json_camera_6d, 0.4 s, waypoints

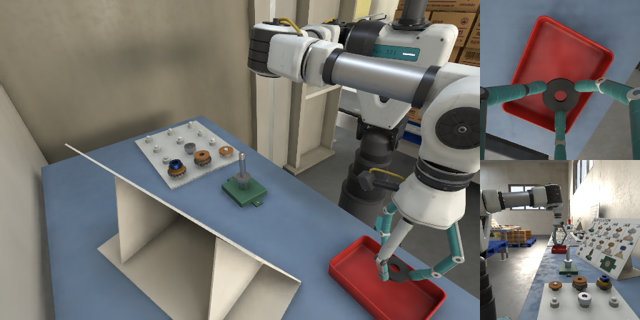R 274 190 454, 5 82 57, 86 -32 39, 43, tips 0 -27 198, 24 15 199, -24 14 199. Base. Camera 490, -6 -82 -57
{"arm": {"position": [0.274, 0.190, 0.454], "rotation": [-0.503, -0.468, 0.726, 0.863, -0.324, 0.389], "gripper": 0.043, "thumb": [0.000, -0.027, 0.198], "index": [0.024, 0.015, 0.199], "middle": [-0.024, 0.014, 0.199]}, "base": [0.000, 0.000, 0.000]}

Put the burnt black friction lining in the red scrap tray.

{"arm": {"position": [0.274, 0.216, 0.471], "rotation": [-0.503, -0.468, 0.727, 0.863, -0.324, 0.388], "gripper": 0.028, "thumb": [0.000, -0.012, 0.194], "index": [0.004, 0.004, 0.193], "middle": [-0.004, 0.002, 0.192]}, "base": [0.000, 0.000, 0.000]}
